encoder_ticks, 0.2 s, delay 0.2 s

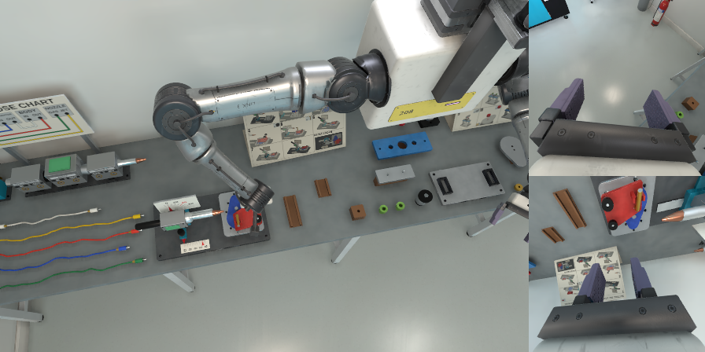R joints 29 96 -93 128 62 -54 -137, 104 -466 313, -35 -1 -94, -4 -100 2, 42. L joints -22 34 1 118 67 -46 132, 372 278 320, 59 -58 -56, -73 -69 -6, 94. Torso joints 716. Base. Camera 538 -514 1411, -42 8 -91, 21 98 -1
2373,3137,991,3499,2759,1431,492,42,1793,2433,2058,3389,2808,1529,3547,94,716,0,0,2048

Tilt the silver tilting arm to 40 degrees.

2373,3138,991,3499,2759,1432,490,42,1792,2432,2057,3389,2807,1529,3547,94,716,0,-41,2081
